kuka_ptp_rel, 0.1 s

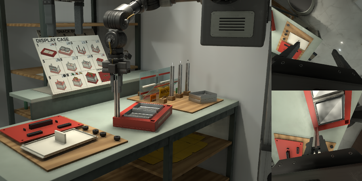R joints 91 3 -117 84 -64 3 81, 520 -54 165, 0 0 -100, -100 -2 0, 18. L joints -29 132 28 118 -64 27 145, 432 421 427, 0 0 -100, 0 100 0, 110. Torso joints 916. Base. Camera -50 1121 454, 37 -90 -22, -92 -38 0

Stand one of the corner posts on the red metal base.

R: PTP_REL {A1 -0.19, A2 0.00, A3 -0.08, A4 -0.15, A5 0.10, A6 -0.08, A7 -0.13}
R: GRIP(0.2)
L: PTP_REL {A1 -0.10, A2 0.08, A3 0.03, A4 -0.11, A5 0.04, A6 0.03, A7 -0.02}
